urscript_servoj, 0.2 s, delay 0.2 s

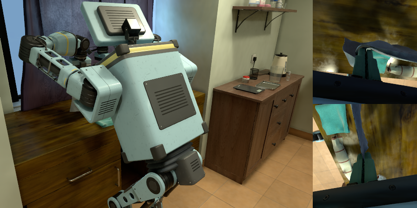R joints 142 26 -96 91 110 -93 -26, 519 -107 1033, 0 0 -100, 100 1 0, 2. L joints 146 22 -99 99 102 -84 70, 515 59 1024, 20 -1 -98, -8 -100 -1, 2. Torso joints 365. Base. Camera -728 745 1399, 64 -69 -36, -72 -69 4
servoj([2.4862, 0.4552, -1.6771, 1.5890, 1.9214, -1.6293, -0.4518]) # right
rq_move(251) # right
servoj([2.5409, 0.3824, -1.7299, 1.7208, 1.7824, -1.4669, 1.2262]) # left
rq_move(249) # left
set_torso([0.365])
set_base([0.000, 0.000, 0.0000])

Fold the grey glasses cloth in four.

servoj([2.4875, 0.4576, -1.6784, 1.5914, 1.9203, -1.6339, -0.4504]) # right
rq_move(255) # right
servoj([2.5428, 0.3806, -1.7333, 1.7182, 1.7811, -1.4741, 1.2278]) # left
rq_move(247) # left
set_base([0.000, 0.000, -0.0001])
